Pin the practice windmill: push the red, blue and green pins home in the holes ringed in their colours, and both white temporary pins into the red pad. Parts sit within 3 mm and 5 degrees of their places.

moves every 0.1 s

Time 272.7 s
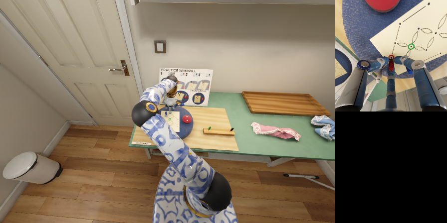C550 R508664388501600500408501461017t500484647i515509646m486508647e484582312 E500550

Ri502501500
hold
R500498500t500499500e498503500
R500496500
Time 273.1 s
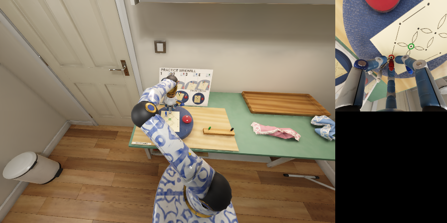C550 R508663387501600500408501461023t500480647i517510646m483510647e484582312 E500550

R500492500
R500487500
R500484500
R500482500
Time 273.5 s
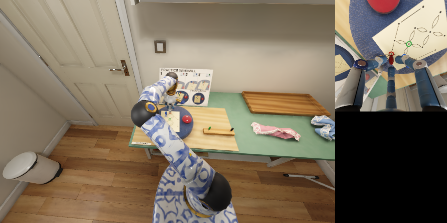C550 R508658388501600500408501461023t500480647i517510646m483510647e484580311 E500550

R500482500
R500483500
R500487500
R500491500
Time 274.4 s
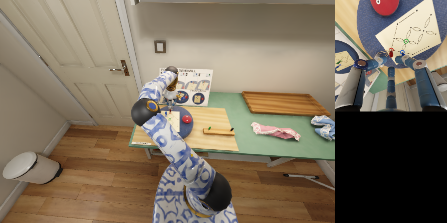C550 R508650388501600500408501461023t500480647i517510646m483510647e486577310 E500550

R504500497
R507499495500498500500
R511499494500497500500
R515500493500496500500
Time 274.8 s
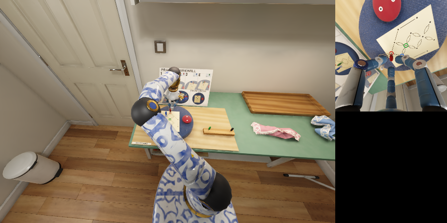C550 R512650385501600500410501457023t500480647i517510646m483510647e486575309 E500550

R518500491500495500500
R521499489500494500500
R524499487500494499500
R526500487500493499500
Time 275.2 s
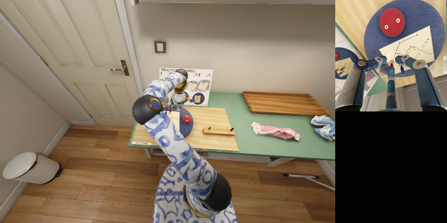C550 R521650380501600501414501449023t500480647i517510646m483510647e488571307 E500550

R528501486500492500500
R530501485500492500500
R530501484499492499500
R531500483499492499500
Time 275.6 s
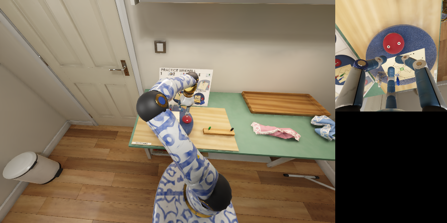C550 R534651374501600500421501439023t500480647i517510646m483510647e493566307 E500550

R532499484500492499500e510491501
R532499483500491500500e511491501
R532500482500491500500
R531500483500492500500
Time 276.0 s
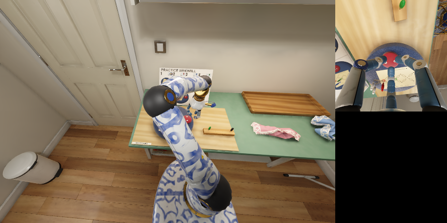C550 R548651366500600501429501429023t500480647i517510646m483510647e498562307 E500550

R531499484500492499500
R529500486499492499500
R528502486499492499500
R526505487500493499500
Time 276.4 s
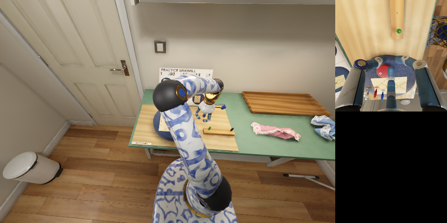C550 R561651359501600501439501421023t500480647i517510646m483510647e505558308 E500550

R525506487500493500500
R522507489500494500500
R520509490500495500500
R517509491500495499500
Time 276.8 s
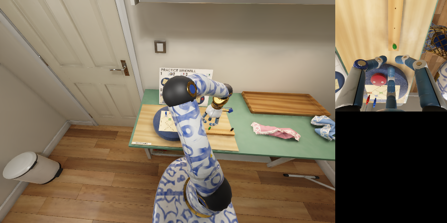C550 R570655354500600501446501416023t500480647i517510646m483510647e512557311 E500550

R514508492500496499500
R510507493500497500500
R507506495500498500500
R504505498
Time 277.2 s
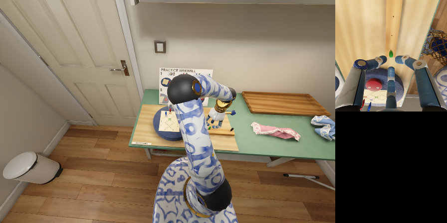C550 R574658352501600501449501414023t500480647i517510646m483510647e515556313 E500550

R501503500
hold
R500500500
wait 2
R500501500
R501503500
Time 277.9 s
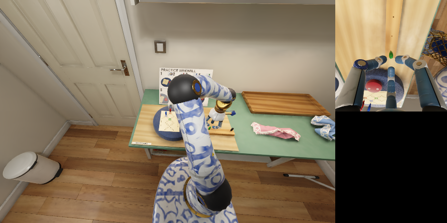C550 R574659352501600501449501414023t500480647i517510646m483510647e516557313 E500550

R501505500
R501506500
R500508500
R500509501
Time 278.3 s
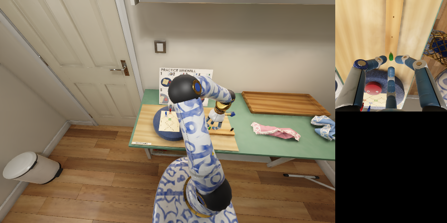C550 R575662352501600501449501414023t500480647i517510646m483510647e516558315 E500550

R500510500
R500510500
R500510500
R500509500
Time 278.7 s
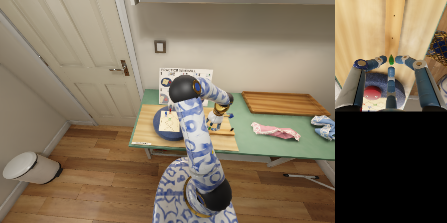C550 R574666352501600501449501414023t500480647i517510646m483510647e517560317 E500550

R500509500
R500508500
R500505501
R500503501
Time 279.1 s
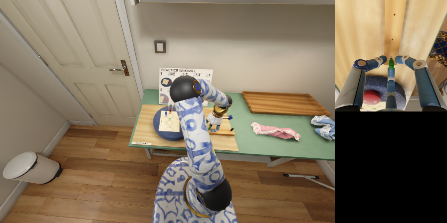C550 R575670352501600501449501414023t500480647i517510646m483510647e517561319 E500550

hold
hold
hold
R500500498
R500500497t500503500i498499500m503498500
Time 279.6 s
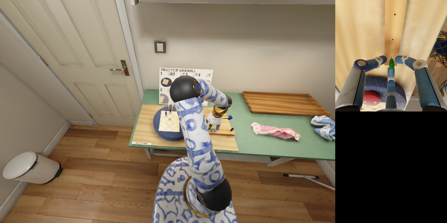C550 R575670352501600501449501414023t500480647i517510646m483510647e517561319 E500550

Rt500505500i496498500m504497500
Rt500505500m505497500
Rt500505500i496498500m505497500
Rt500505500i496498500m505497500
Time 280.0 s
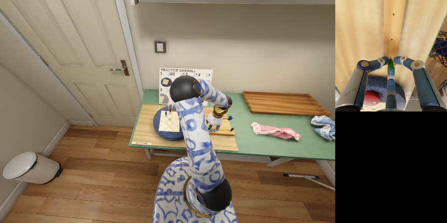C550 R575670352501600501449501414013t500486647i513508646m488507647e517561319 E500550

Rt500505500i496498500m505497500
Rt500500499i496497500m500500499
Rt500503498i498499499m504497498
Rt500507496i494497496m509495495
